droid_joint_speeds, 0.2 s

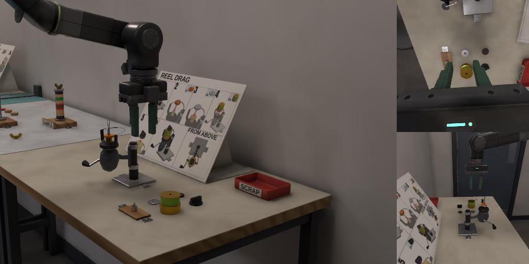R joints -15 48 55 0 77 -93, 682 105 180, -1 0 -100, 95 31 0, 39. Torso joints 488. Camera 364 -1087 469, 35 91 -23, 93 -36 1

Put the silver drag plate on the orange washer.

[0.13, 0.25, 0.10, 0.00, -0.35, -0.13, 0.65, 0.000]
